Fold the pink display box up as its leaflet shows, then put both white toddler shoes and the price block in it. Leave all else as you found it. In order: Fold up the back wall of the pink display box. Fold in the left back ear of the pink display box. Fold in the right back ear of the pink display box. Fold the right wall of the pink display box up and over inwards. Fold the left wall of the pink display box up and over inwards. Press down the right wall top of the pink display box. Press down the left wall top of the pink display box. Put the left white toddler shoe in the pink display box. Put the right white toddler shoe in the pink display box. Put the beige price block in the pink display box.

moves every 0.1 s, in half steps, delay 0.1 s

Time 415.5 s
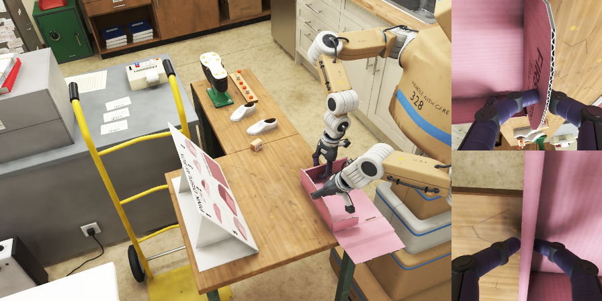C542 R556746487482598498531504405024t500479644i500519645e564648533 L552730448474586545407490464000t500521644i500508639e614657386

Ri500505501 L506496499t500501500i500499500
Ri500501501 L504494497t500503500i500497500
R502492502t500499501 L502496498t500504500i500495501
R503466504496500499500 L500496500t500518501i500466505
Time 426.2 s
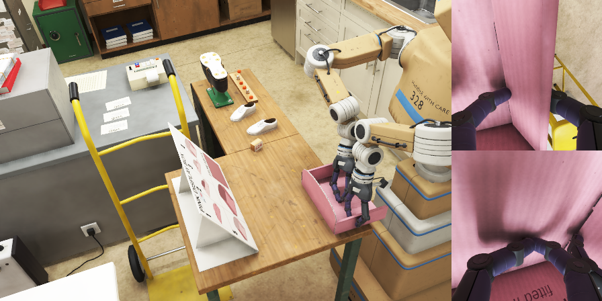C542 R567749459480583448543460419000t500502642i500510647e561663540 L574745433489596474529478407030t500521645i500475646e606651413

Lt500494498i500511497
Lt500493498i500513496
Lt500492498i500514496
Lt500491498i500514496
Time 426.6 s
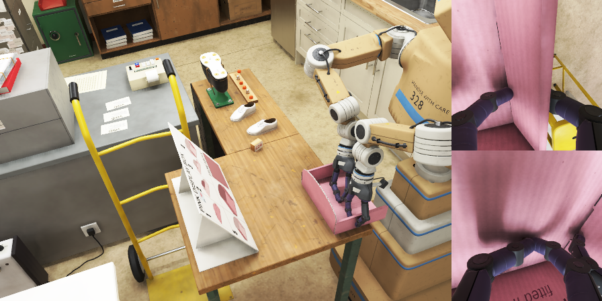C542 R567749459480583448543460419000t500502642i500510647e561663540 L574745433489596474529478407023t500519645i500479645e606651413

Lt500490497i500512497
Lt500489496i500514496
L502498500t500487496i500515495
L501498496t500486495i500517494e500496502
L501500494504500501500t500486495i500518494e503490485
L501500496513500504500t500486495i500520493
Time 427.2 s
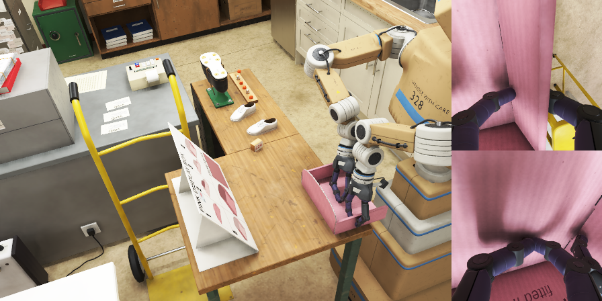C542 R567749459480583448543460419000t500502642i500510647e561663540 L574745433489596474529478407022t500518645i500480646e606649412

L503500495522500506500t500485494i500522492
L503500495528500509500t500484494i500523491
L503500495530500508500t500483493i500523490
L503500495532500510500
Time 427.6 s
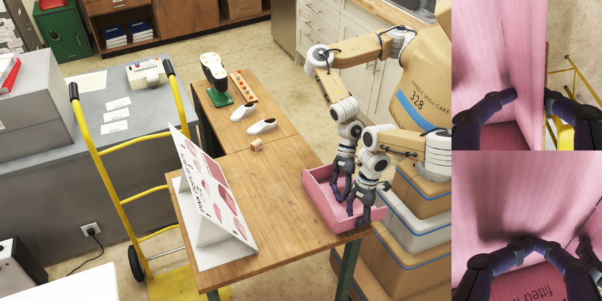C542 R567749459480583448543460419000t500502642i500510647e561663540 L575745432484598491529496405017t500516645i500482645e610649397

L503500495532500510500t500483493i500524489
L503502495532500510500i500526488
L504502497530500508500t500483492i500527487
L502502498530500508500i500529486
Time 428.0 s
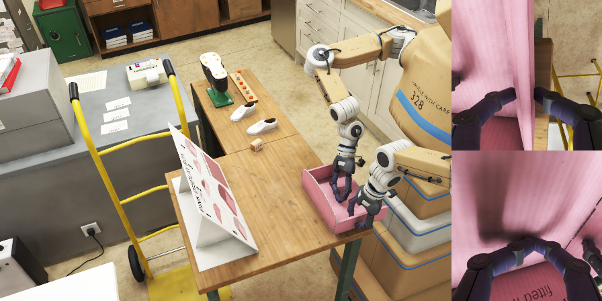C542 R567749459480583448543460419000t500502642i500510647e561663540 L575745431478597512529518406015t500513644i500482646e618653381

L502500500522500506500t500483492i500531484
hold
Li500534482
L501500504502500502500t500483493i500535481
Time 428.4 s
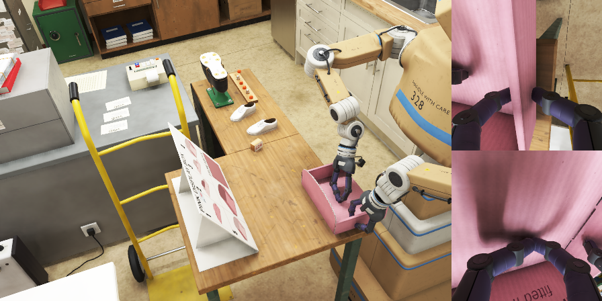C542 R567749459480583448543460419000t500502642i500510647e561663540 L575745431475594523528530409014t500512643i500481646e622656375

Lt500482492i500536480
Lt500481491i500536479
Li500537478
Lt500480490i500538477
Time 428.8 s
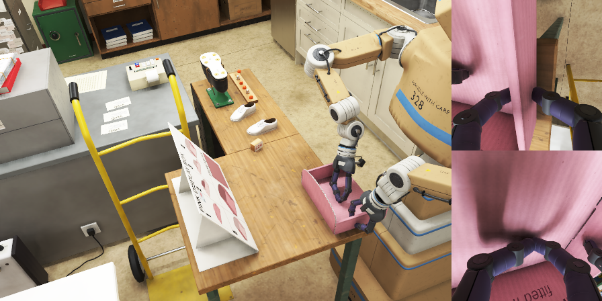C542 R567749459480583448543460419000t500502642i500510647e561663540 L575745431474594523528531409014t500512643i500482646e622656375

hold
hold
L502498502513500504500
L502496502526500507500
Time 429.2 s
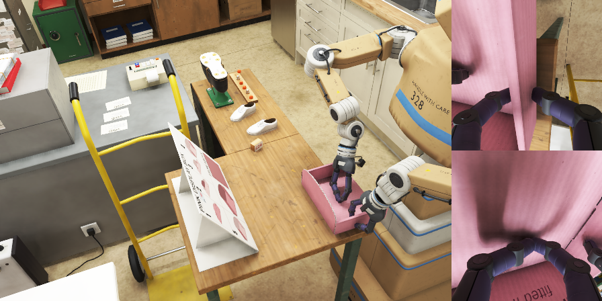C542 R567749459480583448543460419000t500502642i500510647e561663540 L575745431474594524528531409014t500512643i500482646e624657373

L502494500534500510500e553528449
L502494500535500512500
L502492502533500512500
L502492502531500510500
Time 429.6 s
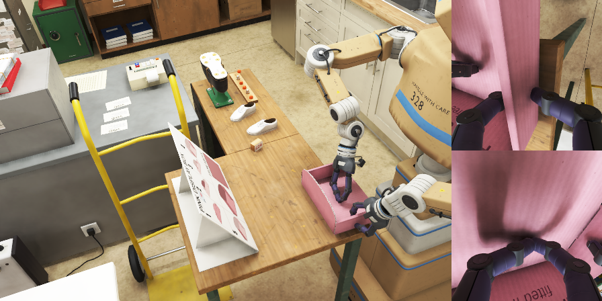C542 R567749459480583448543460419000t500502642i500510647e561663540 L575744430468584544526552419004t500511642i500490644e635663364

L500492502522500508500t500481491i500528481
L501492504515500505500
L499490506509500504500i500530479
L499490506
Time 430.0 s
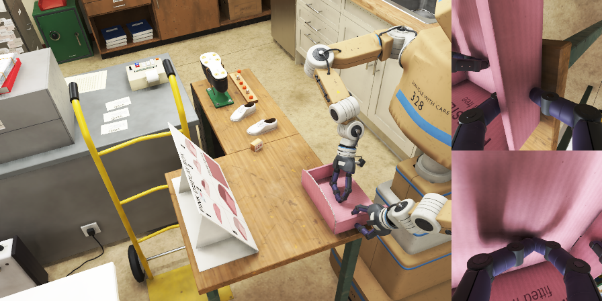C542 R567749459480583448544460419000t500502642i500510647e561663540 L575744430465577554523563426006t500511642i500488645e639666361

hold
R503512504
L499492506502500502500
L500492508491500498500t500482492i500531478
L500494510480500494500
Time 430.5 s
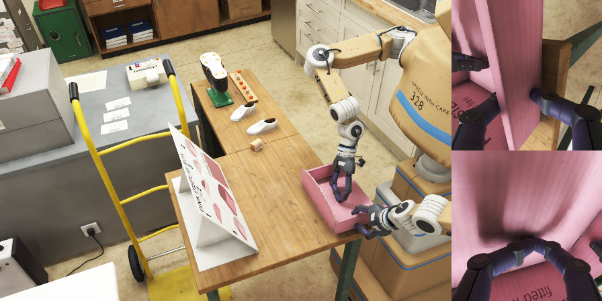C542 R567748459480583448544460419000t500502642i500510647e561663540 L575744430466579551524560424006t500511642i500489645e638665362

L498494511474500491500
L500496510472500491500
L500498510470500492500
L500500508469500490500
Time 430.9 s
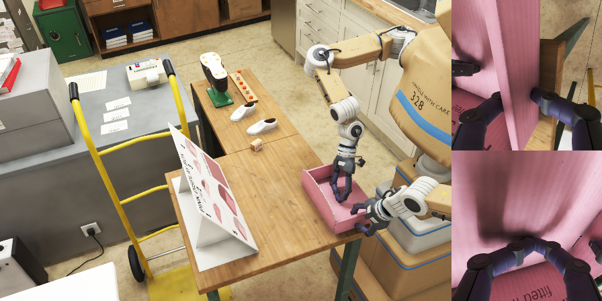C542 R567748459480583448544460419000t500502642i500510647e561663540 L575744430470588536527544414004t500511643i500490644e628659369

Re503510493 L500502508469500490500t500481491i500528481e443466562
L500504508468500490500
L500506508468500490500
L500506508468500490500
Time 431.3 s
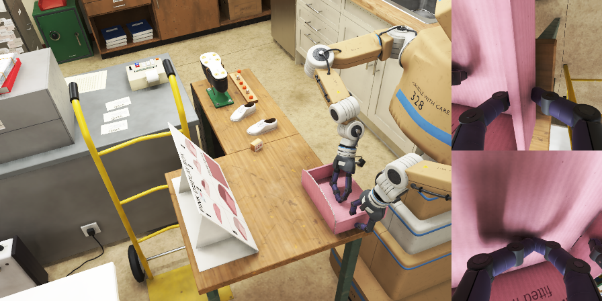C542 R567749459480583448544460419000t500502642i500510647e561664540 L575745431477596515529522407003t500512643i500492642e617652382

L500508508468500490500t500480490i500525484
R503510504 L499510506469500490500
R506494497 L501512506474500493500
R509474492504502501500 L501510504483500495500i500523487
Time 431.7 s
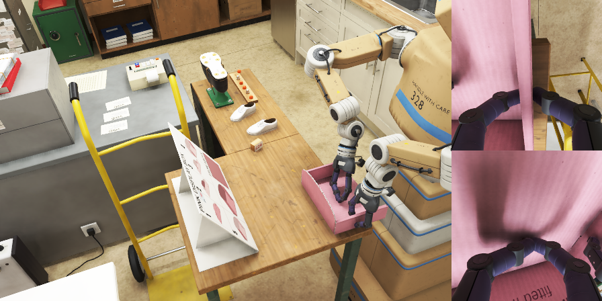C542 R567748459480583448543460419000t500502642i500510647e561663539 L575745431484599494529499404002t500512643i500493640e610650397

R507446495505496503500e501452485 L502500502494500499500t500478488
R503428504507486505500e502432498 L502492502502500502500
R496416513509478506500 L502490500
R492418520512472508500 L500492500502500502500i500524486
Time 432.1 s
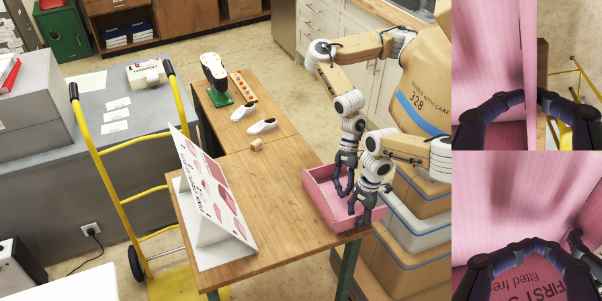C542 R568737459481585450549465420000t500502642i500510647e562651539 L574745432485598491529496405003t500512643i500493641e609649399

R482434532514470510500 L493496505502500502500
R471458542514468510500 L482498510502500502500
R466478547514468510500 L470498516504500501500
R463486550514468510500 L461496520504500501500
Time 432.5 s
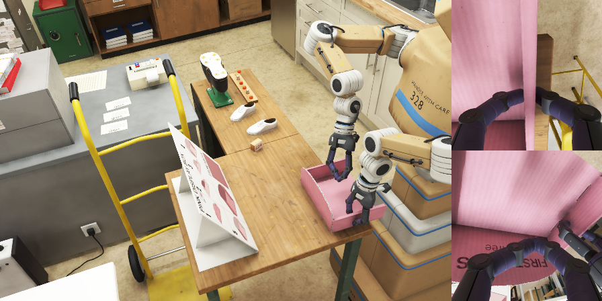C542 R562726468486588455570477433000t500502642i500510647e562642548 L570744434484599493529498404003t500512643i500492641e609650400

R463488550514470510500 L458496522505500503500
R463488550514470510500e504480532 L456498525507500503500
R465488550516468509500e505478527 L458498522507500503500
R464488548514468510500e506482521 L463498519505500503500t500479489i500525485
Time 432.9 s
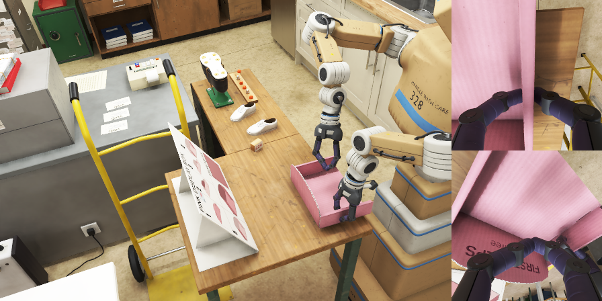C542 R555724477489591461583487446000t500502642i500510647e562638555 L562744438484599497529502404003t500512643i500492641e607652406

R462492548514468510500 L470496516505500503500
R462496548514470510500 L480496510
R460500546514470510500 L489496504
R459506543514470510500 L498498502
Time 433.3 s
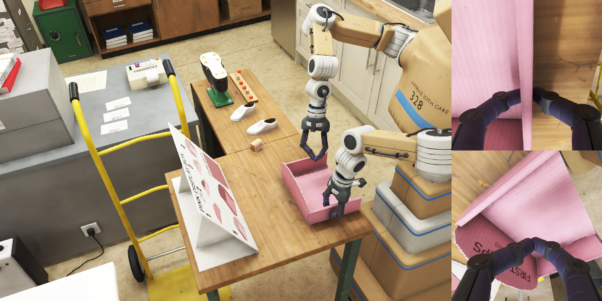C542 R547723488491594468594498467000t500502642i500510647e564635560 L556744441483598499530504405003t500512643i500492641e606653410

R461510538514472510500
R465510531512476508500 L504498499502500502500
R481506518507486505500
Lt500480489i500526484
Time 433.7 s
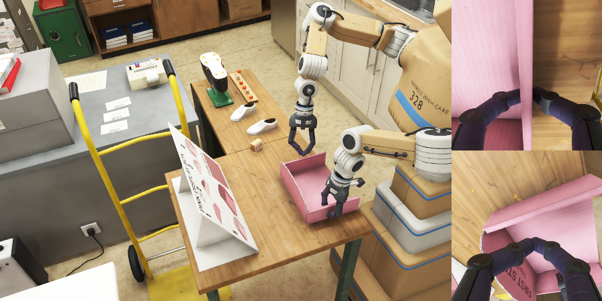C542 R538726496492596475599505486000t500502642i500510647e563635560 L555744441482598500529505405003t500512643i500492642e606653410

R502498500500500502500
hold
hold
R504496499
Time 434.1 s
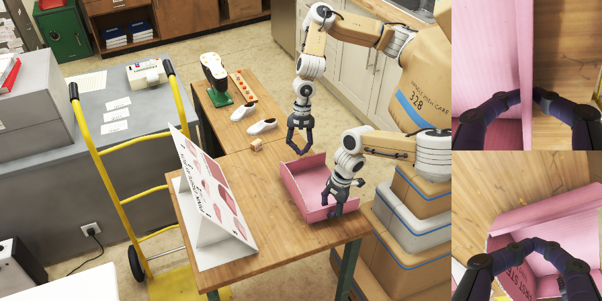C542 R538726496491596475599506486000t500502642i500510647e563635560 L555744441482598500529505405003t500512643i500492641e606653410

L504498497
L506498497
L506498497
hold
hold
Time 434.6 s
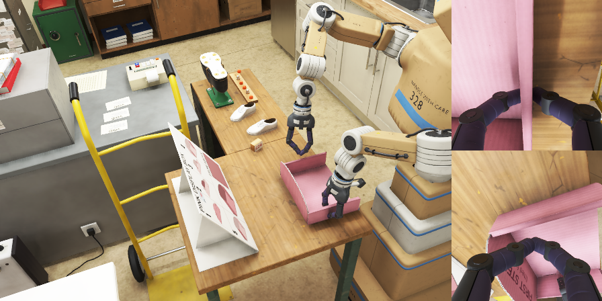C542 R538726496491596475599506486000t500502642i500510647e564635561 L556745441482598500529505405003t500512643i500492641e606653409

R506504499507492505500 Lt500484492i500522487
R507512497512482508500 L502494500t500494497i500509496
R509514496516478509500 L504494497t500501500i500499500
R510514498516480509500 Lt500503500i500497500
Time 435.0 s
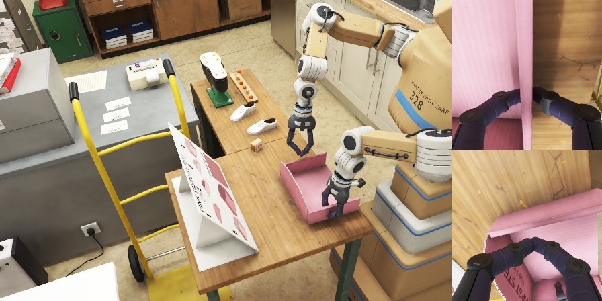C542 R539728496490597479599509494000t500502642i500510647e564635556 L556744441482598500529505405005t500513644i500492642e606653409

R510514498514480510500 Lt500504500i500496500
R510516498514480510500 Lt500509501i500490502
R506516499509488506500 L504498497t500509502i500488504
R504514499 L503498495i500490504
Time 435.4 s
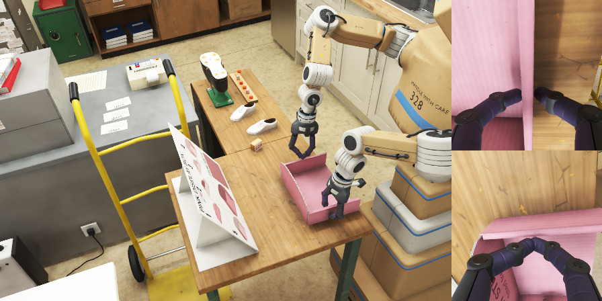C542 R540731496486598488598516510000t500502642i500510647e564635549 L556744441482598500529505405019t500520645i500484643e606653409

R504512499 L503498495t500503501i500494502
R502514502 L504492497498502500500i500497501
R502516502 L504470497496514501500t500501500
R500516502 L502444500496526501500i500498500
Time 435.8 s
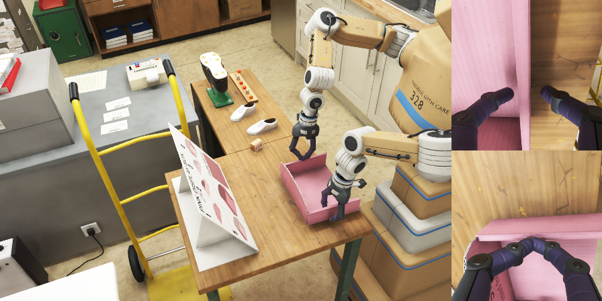C542 R540733495485598488598516510000t500501642i500509646e563636549 L556743440482598499528505404032t500525646i500476646e606651408

R500516502 L500430500496532499500i500499500
R500516502 L502430500494534499500t500496500i500504500e511444504
L502450500494534499500
L502470500494534499500t500496500
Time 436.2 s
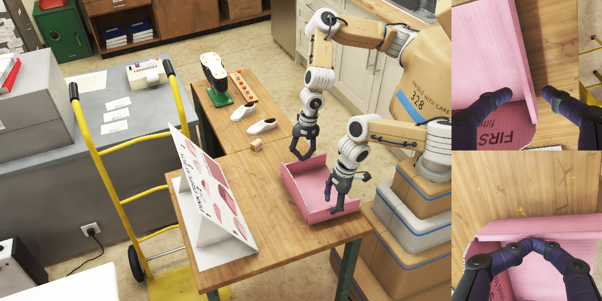C542 R540733495485598488598516510000t500500642i500509646e563636549 L556730440481598500505501400029t500523646i500477646e608641408

L500486502494536499500t500496500i500504500
L500492502494536501500t500496500i500504500
L500496502494534501500t500496500i500504500
L502496502494534501500t500496500i500504500
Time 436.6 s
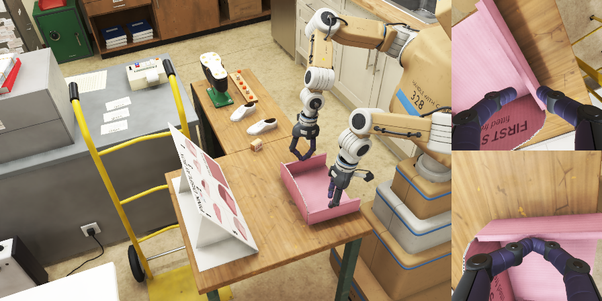C542 R540733495485598488598516510000t500500642i500509646e563636549 L556727440481598501479497402019t500518646i500482646e609638408

L502496502494536501500t500496500i500504500
L502496502494534499500t500496500i500504500
L502498502494534499500t500496500i500504500
L500498502494536501500t500496500i500504500
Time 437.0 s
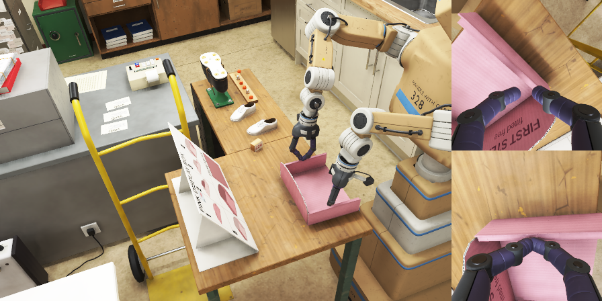C542 R540733495485598488598516510000t500500642i500509646e563636549 L556727440481598501455492411010t500513646i500486646e609637409

L502498502494536501500t500497499i500505498
L502498502494534501500t500491496i500514494
L500500502494534501500t500498499i500503499
L500504500494534501500t500495498i500508497
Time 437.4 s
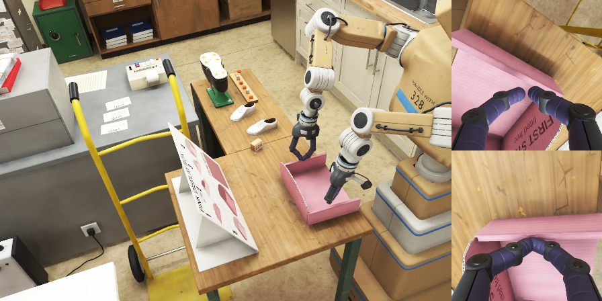C542 R540733495485598488598516510000t500500642i500509646e563636549 L556727441481598502433488426000t500507644i500494644e610636410

L502508500494534501500t500490496i500514494
L502510500494536499500t500503502i500496502e500496510
L502510500494536499500t500503502i500496503
L500510500494532501500t500498501i500501502
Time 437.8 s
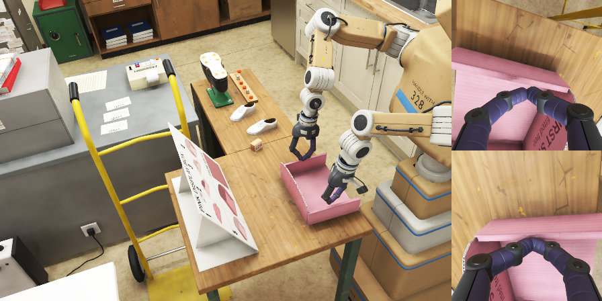C542 R540733495485598488598516510000t500500642i500509646e563636549 L556729441482598502417486447000t500508645i500493645e610635411

L502512500496520501500
L502514502t500497499i500504498
L502512502t500488494i500518491
L500512500t500479488i500531481
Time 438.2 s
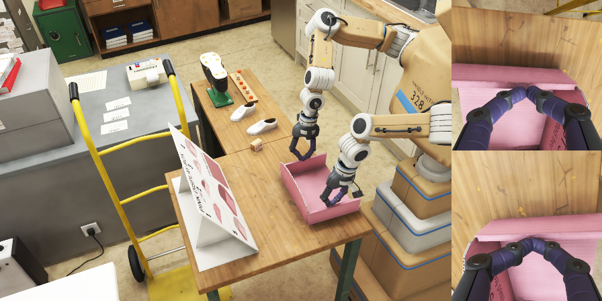C542 R540733495485598488598516510000t500500642i500509646e563636549 L556733441482598502411484458000t500506646i500494646e609636412

L502512500t500473483i500538473
L500514500
L500514498i500536474
L500516498
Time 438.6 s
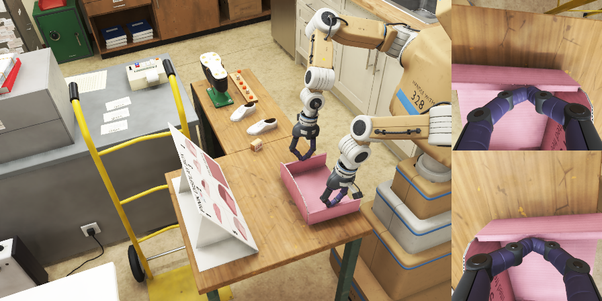C542 R540733495485598488598516510000t500500642i500509646e563636549 L556733441481598502411484458000t500505645i500496645e609637412

hold
Li500536475
hold
hold
R500488502500510498500t500515490i500466478e504488501 L502492498
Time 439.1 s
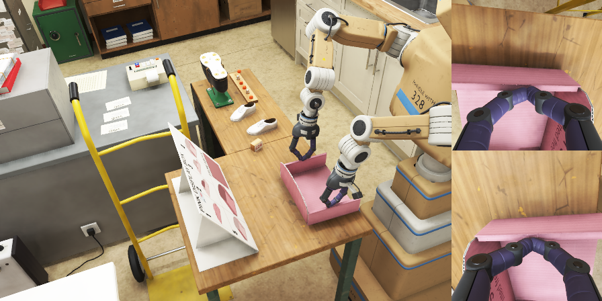C542 R540733495485598488598516509000t500500642i500509646e563636549 L556733441481598502411484458000t500505645i500496645e609637412

R499462506497520496500t500492501i500492494e508474511 L503466495t500475484i500535476
R497448517493528495500t500468505i500524501 L512440488502492502500t500487492i500522486
R496446533493534493500t500455504i500537501 L528424478506484501500t500513500i500492499
R491466547493536493500i500536502 L540440464510476500500t500530501i500469501
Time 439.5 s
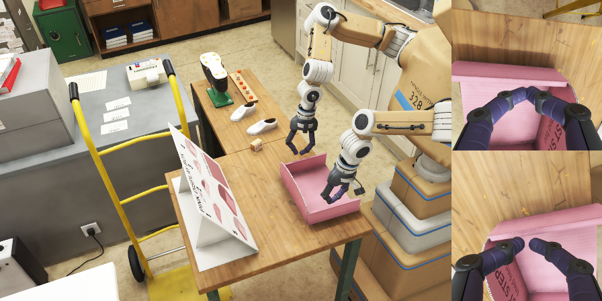C542 R539725499487598487599512491037t500472647i500526647e565631555 L558723439481598503413485453000t500508645i500496644e613630407

R482482554493538493500 L545458450510470500500i500466503
R477494559495538493500 L547470446512468500500t500521501i500474502
R477494561495538493500 L549472446512468498500
R479492561493538493500 L549472448512468498500t500504500e547486436
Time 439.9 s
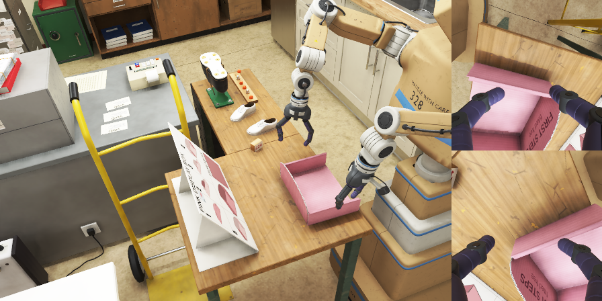C542 R533722513488598485592505460075t500454646i500546647e565632567 L569715426479598507428490431059t500538646i500463647e621625391

R482492563493538493500 L549472448512468498500e551486439
R482494563493536493500 L547472448512468498500
R481494561495536493500 L545472450512470498500
R479494559495536493500 L540476456510474500500
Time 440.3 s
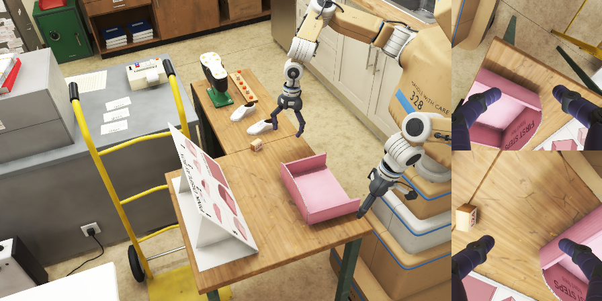C542 R530721525489598483580499439076t500454646i500546647e568635579 L577710417478597510444496417060t500539646i500462647e634623378

R479494561495536495500 L534480465508478500500
R478496565493536495500 L521488480504486499500
R475498572493538493500
R472502585493538493500
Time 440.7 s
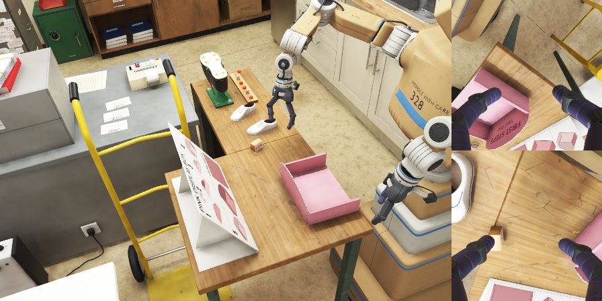C542 R525721538489598481560491421076t500454646i500546647e571638588 L581708412476596512454499411060t500539646i500462647e640623372

R467506594495536493500
R466508598495536493500
R466512598495536495500e507530525
R470526579495530497500e498534513
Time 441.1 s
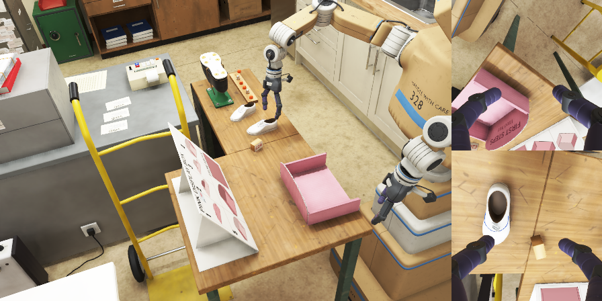C542 R517723559489597479536484408076t500454646i500546647e574643596 L581708412477597511453499412060t500539646i500462647e640623372

R476540554497522496500
R484544523500512498500
R494540501
R499524494
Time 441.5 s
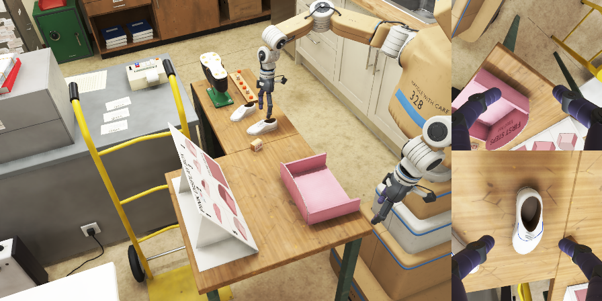C542 R513732566489597479526482405076t500454646i500546647e572648596 L581708412477597511453499412060t500539646i500462647e639623372

hold
hold
hold
hold
R501514494500502500500
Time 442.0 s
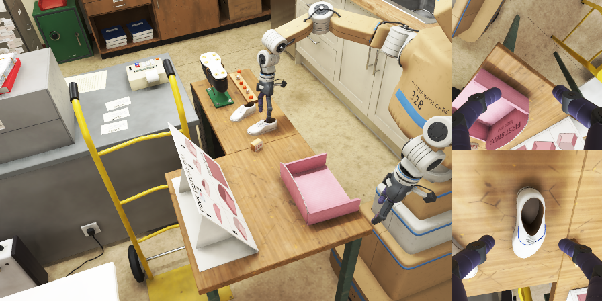C542 R513734566488597479526483405076t500454646i500546647e572649595 L581708412477597511453499412060t500539646i500462647e639623372

R500530492500504500500
R498538490
R498538490t500505500i500494500
R500532490t500512500i500488500
